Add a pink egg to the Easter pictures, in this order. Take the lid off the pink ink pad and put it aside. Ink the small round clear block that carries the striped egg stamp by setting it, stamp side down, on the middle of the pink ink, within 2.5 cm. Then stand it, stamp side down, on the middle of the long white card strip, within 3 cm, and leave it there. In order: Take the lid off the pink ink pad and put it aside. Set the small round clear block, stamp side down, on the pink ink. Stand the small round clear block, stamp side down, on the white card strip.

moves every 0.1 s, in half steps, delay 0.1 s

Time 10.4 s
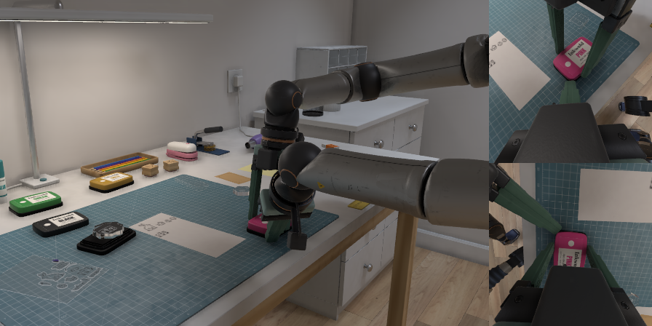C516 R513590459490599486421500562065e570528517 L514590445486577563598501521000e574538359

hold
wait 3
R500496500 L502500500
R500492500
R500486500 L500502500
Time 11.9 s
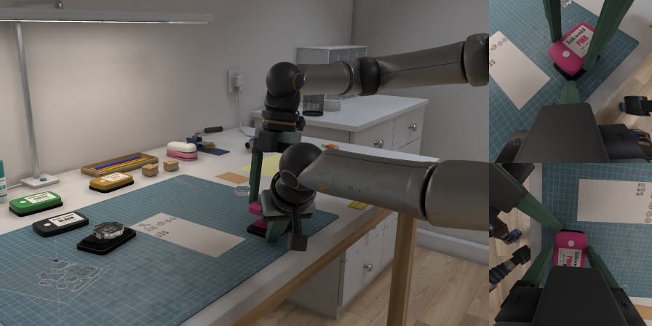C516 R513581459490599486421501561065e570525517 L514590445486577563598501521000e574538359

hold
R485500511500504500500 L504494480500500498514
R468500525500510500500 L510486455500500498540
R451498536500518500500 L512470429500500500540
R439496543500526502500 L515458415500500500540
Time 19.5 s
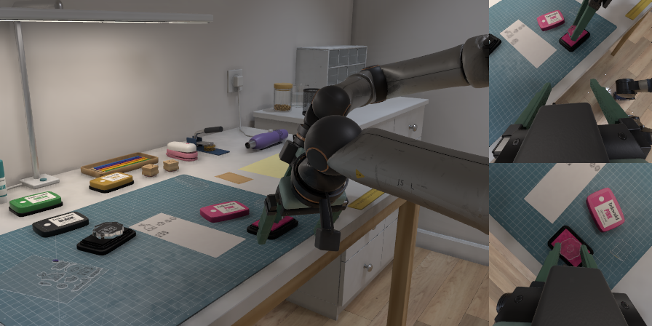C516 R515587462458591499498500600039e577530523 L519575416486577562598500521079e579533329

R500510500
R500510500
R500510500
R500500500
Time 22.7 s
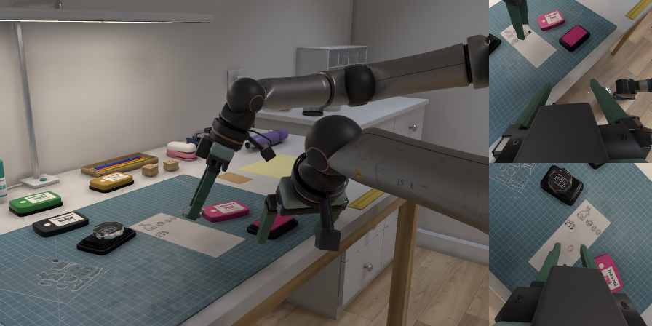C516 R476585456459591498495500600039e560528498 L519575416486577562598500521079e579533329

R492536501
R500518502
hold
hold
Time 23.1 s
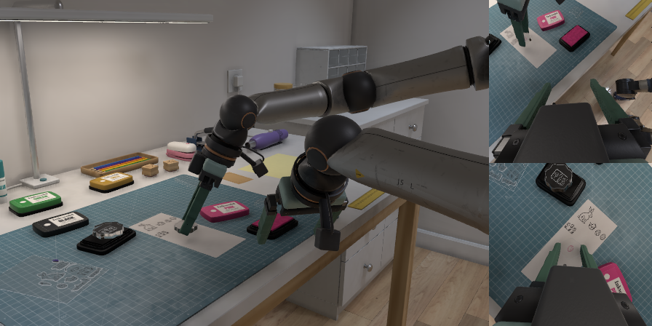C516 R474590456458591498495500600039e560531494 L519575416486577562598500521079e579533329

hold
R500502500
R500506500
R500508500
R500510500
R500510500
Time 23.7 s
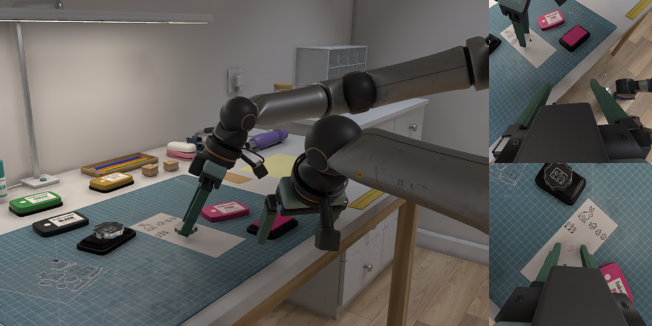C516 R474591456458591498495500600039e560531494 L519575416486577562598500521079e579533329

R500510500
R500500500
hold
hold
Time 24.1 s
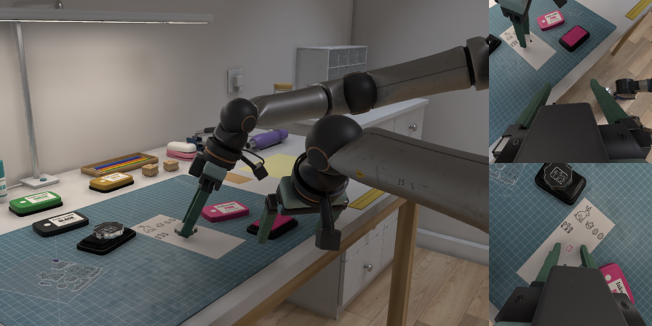C516 R474592456458591498495500600039e560531494 L519575416486577562598500521079e579533329

hold
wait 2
R500500500500500500515
hold
hold
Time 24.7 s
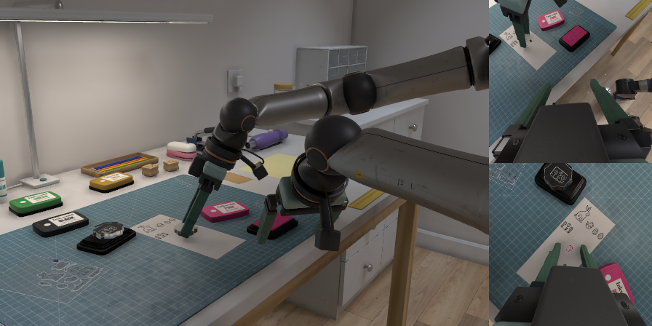C516 R474592456458591498495500600040e560531494 L519575416486577562598500521079e579533329

hold
R500500500500500500506
R502488500
R502470500500500500510
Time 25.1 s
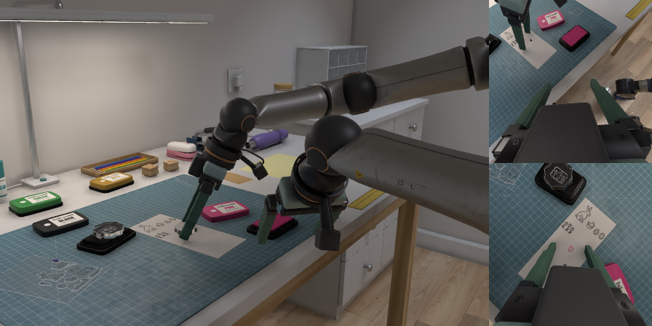C516 R474592456458591498495500600060e560531494 L519575416486577562598500521079e579533329

R508450501
R516438501500500500511
R530436502
R540440503
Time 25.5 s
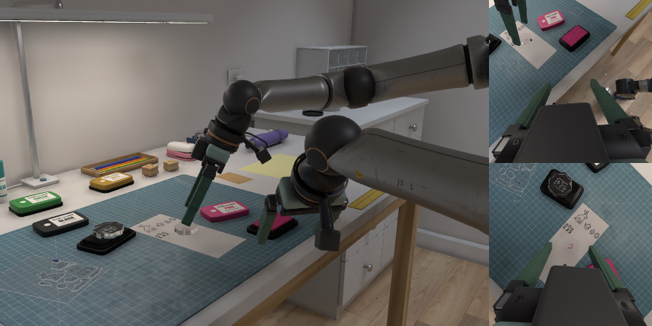C516 R476582456458591498495500600079e560528497 L519575416486577562598500521079e579533329

R538452503
R530466502
R516482501
hold
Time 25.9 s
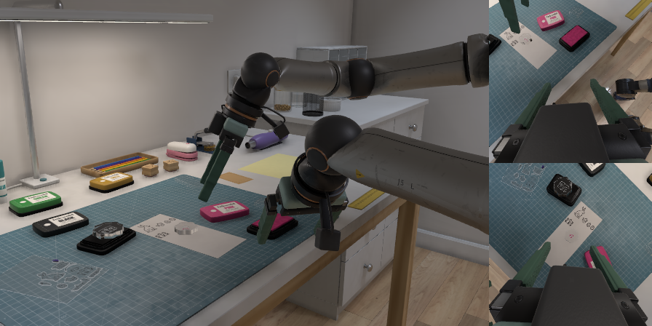C516 R484571456458591498495500600080e562525504 L519575416486577562598500521079e579534329

hold
hold
hold
hold
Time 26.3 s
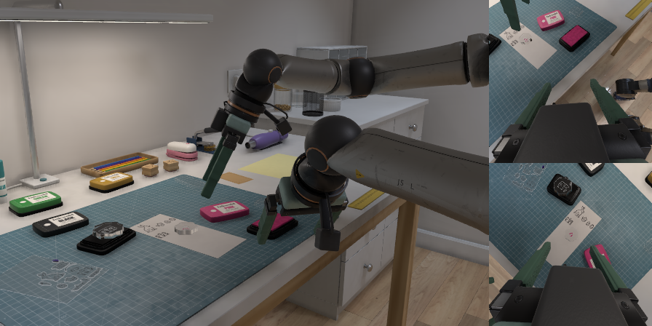C516 R484571456458591498496500600080e562524505 L519575416486577562598500521079e579533329

hold
hold
hold
hold
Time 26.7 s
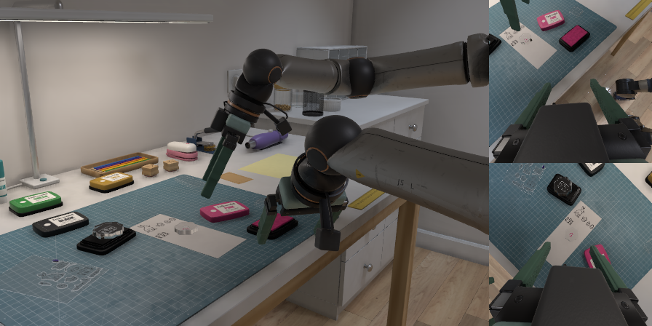C516 R484571456458591498495500600080e562524504 L519575416486577562598500521079e579533329

done
